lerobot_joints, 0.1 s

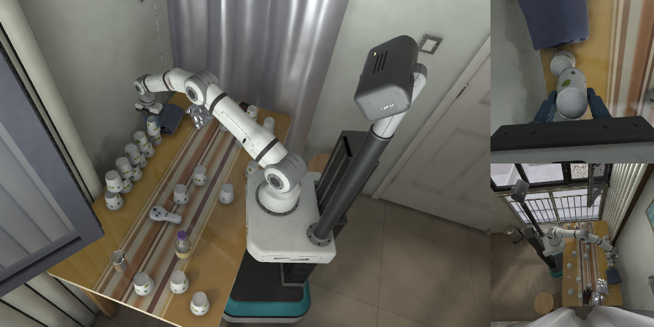R joints 40 65 59 0 56 -112, 605 -453 168, 0 0 -100, -95 31 0, 49. Torso joints 614. Base. Camera 281 649 1297, -8 -61 -79, -100 1 9
{"j1.pos": 39.7, "j2.pos": 65.4, "j3.pos": 58.6, "j4.pos": -0.1, "j5.pos": 55.9, "j6.pos": -111.8, "grip.pos": 44, "t1.pos": 614.3, "forward.pos": 0.0, "left.pos": 0.0, "turn_left.pos": 0.0}

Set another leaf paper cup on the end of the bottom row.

{"j1.pos": 39.1, "j2.pos": 67.6, "j3.pos": 55.3, "j4.pos": -0.1, "j5.pos": 57.0, "j6.pos": -111.2, "grip.pos": 43, "t1.pos": 614.2, "forward.pos": 0.0, "left.pos": 0.0, "turn_left.pos": 0.0}
